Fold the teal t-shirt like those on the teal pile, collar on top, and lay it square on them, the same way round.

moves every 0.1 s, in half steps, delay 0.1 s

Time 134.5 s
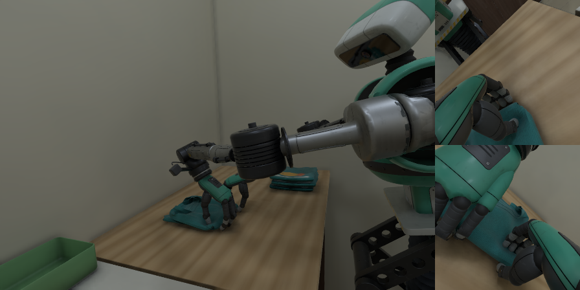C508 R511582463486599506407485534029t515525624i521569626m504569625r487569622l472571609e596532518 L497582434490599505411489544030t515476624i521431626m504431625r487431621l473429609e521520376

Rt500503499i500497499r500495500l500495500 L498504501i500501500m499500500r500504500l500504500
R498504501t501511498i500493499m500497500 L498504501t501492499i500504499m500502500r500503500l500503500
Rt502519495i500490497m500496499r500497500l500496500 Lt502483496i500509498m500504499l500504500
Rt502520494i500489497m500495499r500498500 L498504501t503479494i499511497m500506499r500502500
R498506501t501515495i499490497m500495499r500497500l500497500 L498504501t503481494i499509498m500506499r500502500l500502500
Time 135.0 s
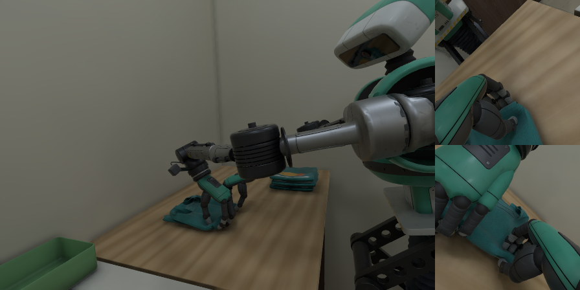C508 R510582463486599506407485534010t516538622i521562624m504565624r487563622l472565610e596531518 L496582434490599505411489544016t515467623i521438624m504434624r487437621l473435609e521519376

Rm500495499r500497500 Li500507498m500505499r500503500l500503500
R500504500i499491498l500498500 L497502500500500500500t501490497i500507498m500504499r500504500l500504500
R498504501t501510496i500490497m500495499r500498500l500498500 Lt501489497i500508498r500504500
Rr500498500l500498500 L498504501m500503499l500503500
R500506503t501511496i500490497m500495499r500497500l500498500 L498504501t502489496i500510497m500504499r500503500
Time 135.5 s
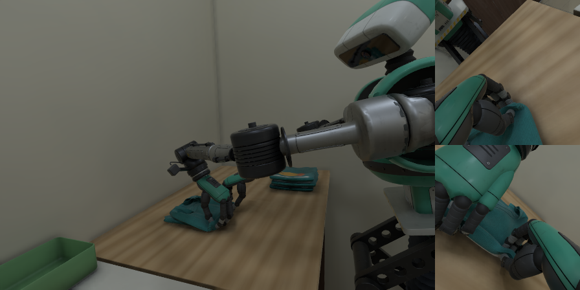C508 R510581464486599506407485534004t517542621i521560624m504562624r487560622l472561610e596531518 L496582434490599505411489544005t516459621i521440624m504439624r487441622l472439609e521519377

R500506503 L496504501t502488495m500505499l500502500
Ri499490497l500499500 Ll500502500
Rt500512496i499489497m500495499r500498499l500498500 Li499511497r501502500
Lt501487495m501505499
Ri500488496 Ll500501500
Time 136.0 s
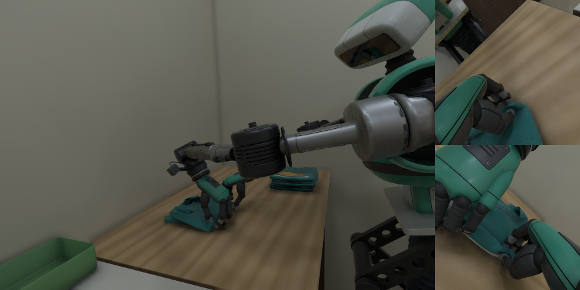C508 R510581464486599506407484534003t517542622i520560625m504561625r487557621l472558609e596531518 L495582435490599505411489544004t516459622i521441625m504441625r488443622l472442609e521519377

R500506503t501513494m501494498r500498500l500499500 Li499512496r500502500l500501500
Rt501514494i500488496l500499500 Lt501486495m500505498r500503500l500502500
hold
Lm500505498
Ri499488496 Lt502485494i500513496m500506498
Rr500499500l501499500
Lr500502499
R500504500 L498502501t501484494l500501500
R500498500r501498500 L500496500500498500500m501506498
R500488500500498500500 L500486500501498502500r500502499
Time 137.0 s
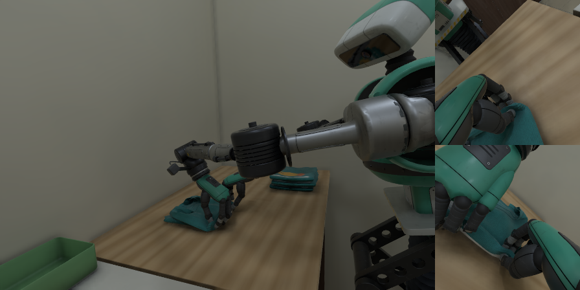C508 R510581464486599506407485534002t517542622i521559625m504559624r487555622l473556609e595531518 L496581435490599505411489543003t516460622i522441626m504442625r487445622l472445609e521519377

R501480502m500495498 L500478497501498502500t501483493i499514495l500501500
R503474500500498500500i499488495 L503472498500498503500m500506497r500503500
R503468498m500495498 L504470499500498503500
R503466498500498500500 L506468498501498502500m500507497
R504468499500496500500i500488496 L508468497501496502500
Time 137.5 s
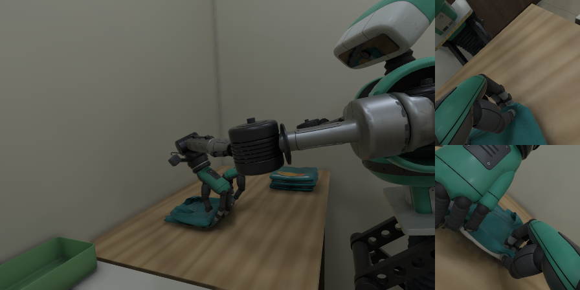C508 R510574464486599505407485532002t517542622i520559625m504559624r488554622l473556609e596529519 L496574434488599506410487542003t516460623i522442626m504443625r487447623l472446609e520517374

R504468499500496500500 L508468497501496502500e493476483
R506468498500496500500 L510468497501496502500l500501500e494470485
R507472500t500515494 L510470497e497478485
R507472500500496500500m500495498l500499500 L510472497500496500500e499486488
R506478498 L510478497500496500500e497492490
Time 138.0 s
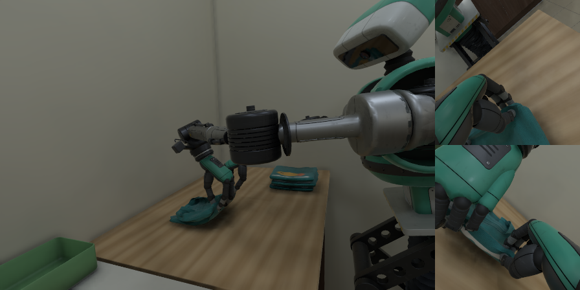C508 R512566463485599505405485529001t517542622i521559625m504559625r488554622l473556609e596526521 L499566434486599506409485538003t516460623i522442626m504443625r487447623l472447609e518511370

R503480498500496500500i499487495 L509480499
R504486499m500494498e501488504 L506486498500498500500
hold
R500496500 L502498499
Rr500499499
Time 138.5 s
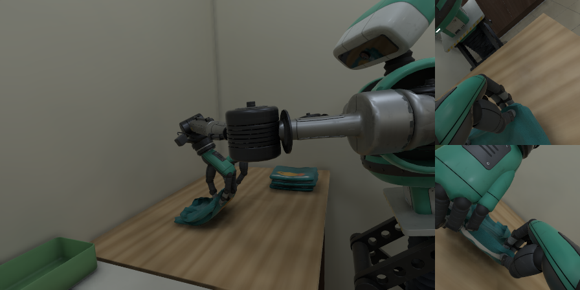C508 R512563463485599505405485527001t517542622i520559625m504558625r488554622l473555609e597524522 L500563433486599506408484537003t516460623i522442626m504443625r487447623l472447609e518510368

hold
hold
R502496499 L502496499
R503486500e507510493 L502486499e504508499
R501474502e513510488 L502472499e511506502
R500462500e515498484 L502460499501500502500e516494505
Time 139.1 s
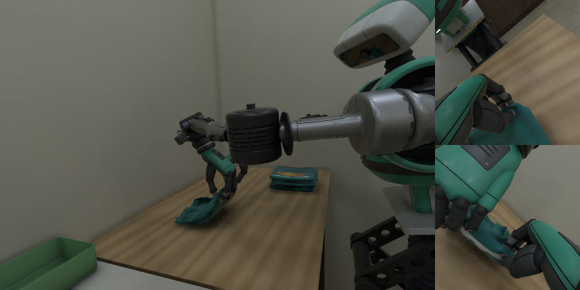C508 R512560463485599505405485527001t517542622i520559625m504558625r488553621l473555609e598525520 L500559433486599506408485537003t516460623i522442626m504443625r487447623l472447609e519511369

R503454498e514488482 L502454499e519484509
R502446499501500502500e513484481 L503446500e518474511
R500450500e513480483 L502450499e517464510
R500456500e511474485 L500456500e515456507
R500460500e511472487 L500460500e513454508
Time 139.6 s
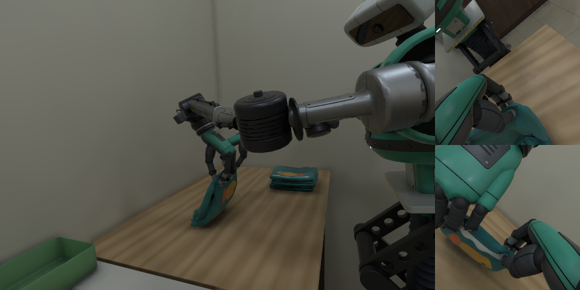C508 R512546463485599505405484527001t517542622i520559625m504558625r488553621l473555609e601520516 L500546433485599506408484537003t516460623i522442626m504443625r487447623l472447609e524502371

R500460500e511474487 L500460500e512454506
R500462500e511472487 L500462500e512456506
R502462499e511472487 L500462500e512456506
R500460500e511472487 L502462499e511454505
R500460500e509472486 L502458499e511452505
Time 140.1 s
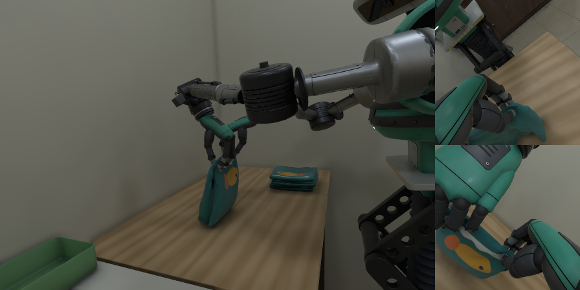C508 R512535463485599505405484527001t517542622i520559625m504558625r488553621l473555609e603512512 L500535433485599506408484537003t516460623i522442626m504443625r487447623l472447609e527490373

R500456500e508470487 L500456500e510452507
R502458499e508472487 L500458500e510454507
R501460502e508476484 L500460500e510456507
R500462500e508476484 L500462500e510454507
R500464500500500500500e509478481 L500464500e509456506
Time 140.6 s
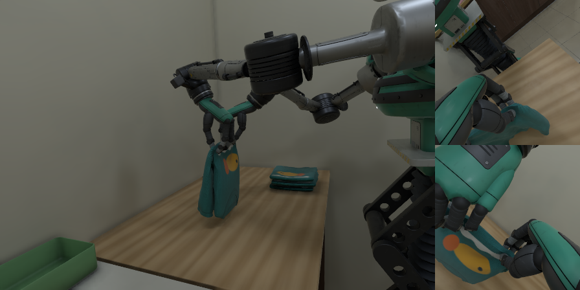C508 R512524463485599505405484527001t517542622i520559625m504558625r488553621l473555609e606505508 L500524433485599506408484537003t516460623i522442626m504443625r487447623l472447609e530477374

R500472500e511480482 L500472500500500500500e509460506
R500484500e509496481 L500484500e506474505
R500496500e504510485
Re500512493
R500498500500500500500
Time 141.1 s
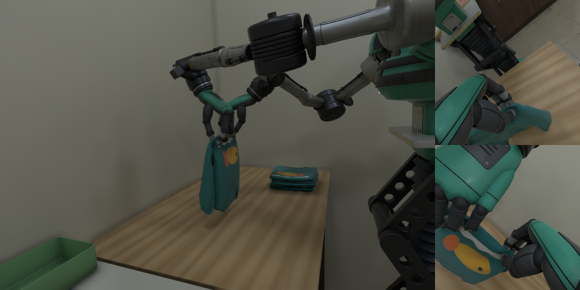C508 R513521463485599505405484527001t517542622i520559625m504558625r488553621l473555609e608504504 L500521433485599506408484537003t516460623i522442626m504443625r487447623l472447609e531472375

hold
hold
hold
hold
hold
